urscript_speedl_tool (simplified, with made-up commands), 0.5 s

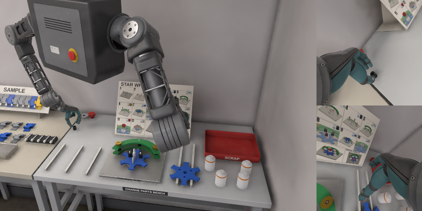R 90 717 1086, 1 100 1, 63 -1 78, 96, tips 15 -9 124, 23 103 125, 6 104 125, -10 40 66. L -486 828 1322, 0 100 0, -62 0 -78, 31, tips 15 -24 124, 24 -70 126, 7 -70 126, -10 -40 66. Base. Camera 860, 0 48 88, 100 0 0

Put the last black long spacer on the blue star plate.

right: speedl(in_tool([0.000, 0.000, 0.000, 0.00, 0.00, 0.00]), a=5)
right: rq_move(0)
right: set_thumb([0.000, 0.000, 0.000])
right: set_index([0.000, 0.000, 0.000])
right: set_middle([0.000, 0.000, 0.000])
right: set_ring([0.000, 0.000, 0.000])
left: speedl(in_tool([-0.004, 0.000, 0.045, 0.00, 0.00, 0.00]), a=5)
left: rq_move(204)
left: set_thumb([0.000, -0.010, 0.000])
left: set_index([0.000, 0.014, 0.000])
left: set_middle([0.000, 0.012, 0.000])
left: set_ring([0.000, 0.000, 0.000])
set_base([0.000, 0.000, 0.000])
